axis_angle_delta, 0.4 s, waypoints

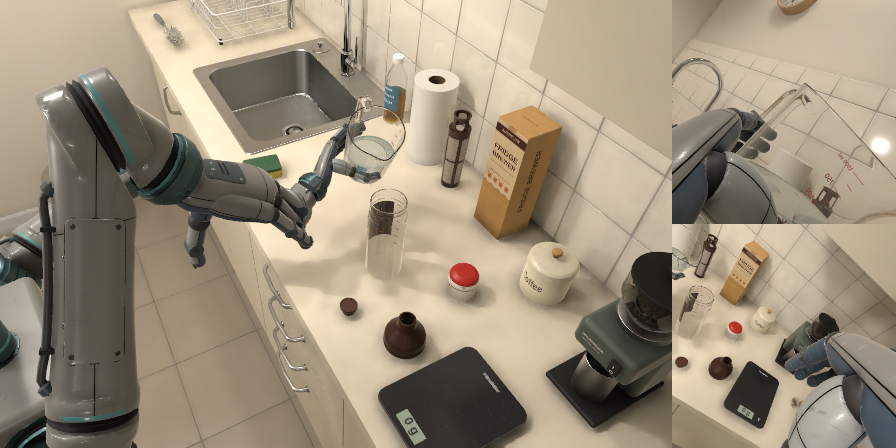R 370 -226 480, 0 0 -100, 98 -20 0, 93, tips 15 -10 122, 21 103 119, 4 105 123, -13 105 119, -28 101 98. L 805 95 214, 93 -36 -6, -35 -84 -41, 93, tips 14 13 120, 20 -113 112, 3 -112 119, -13 -112 115, -28 -104 97. Camera 216 -614 916, 41 58 -71, 81 -58 0

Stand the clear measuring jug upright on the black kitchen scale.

right position: -0.1 -0.1 0.0; rotation: 0.21 -0.97 0.15 0.1
left position: -1.3 -2.7 1.7; rotation: 0.91 -0.40 -0.03 14.3; thumb: 0.1 -2.7 0.3; index: 0.0 0.8 0.3; middle: 0.1 1.1 0.2; ring: 0.0 0.3 0.1; little: 0.0 0.0 0.0
